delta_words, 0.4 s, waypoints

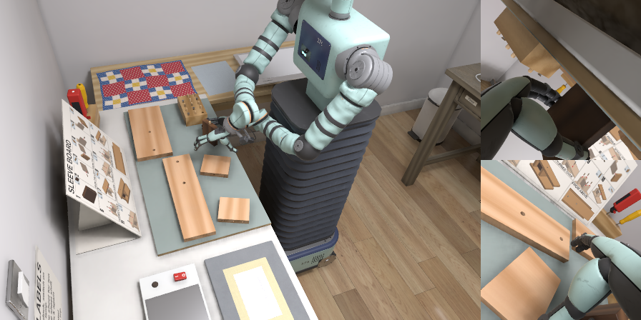R -42 923 968, 0 100 1, -100 0 5, 81, tips 13 -31 89, 18 110 89, 3 111 91. L -70 949 1110, -72 8 -69, 69 -1 -72, 64, tips 12 2 104, 17 -74 105, 3 -75 105. Base. Camera 1867, 3 70 71, 100 -5 0

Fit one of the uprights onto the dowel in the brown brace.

R right 2 down 21 near 11 cw 2t500500501i499500501m500500500 L right 0 tipaway 0 close 15t502461495i500526496m501514497 B500500500
